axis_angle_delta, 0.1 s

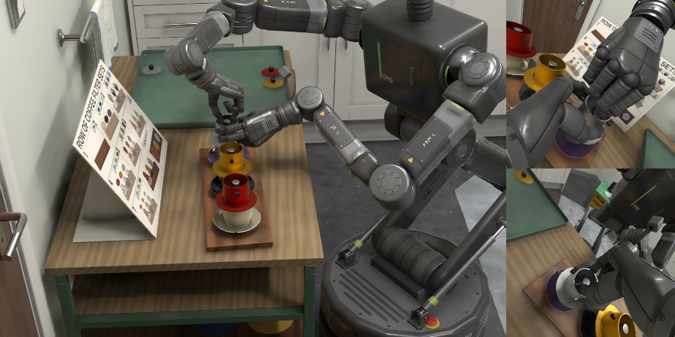R 501 -200 150, 0 1 -100, -98 18 0, 8, tips 15 31 124, 15 63 126, 6 44 74, -10 40 66, -21 39 60. L 504 -197 120, 40 -82 -41, -90 -44 0, 51, tips 16 -12 124, 25 -77 125, 6 -78 125, -10 -43 56, -22 -42 51. Base. Camera 1378 1208 1099, -47 -69 -56, -82 57 -2

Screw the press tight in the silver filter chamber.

right position: 0.1 -0.2 -0.3; rotation: -0.99 -0.12 -0.07 0.5; gripper: 0.7; thumb: 0.0 0.0 0.0; index: 0.0 0.0 0.0; middle: 0.0 -0.1 0.0; ring: 0.0 0.0 0.0; little: 0.0 0.0 0.0
left position: 0.0 -0.1 -0.1; gripper: 3.6; thumb: 0.0 -3.0 -0.6; index: -0.2 1.4 -0.3; middle: -0.1 1.3 -0.3; ring: 0.0 0.0 0.0; little: 0.0 0.0 0.0
base: 0.0 0.0 0.0
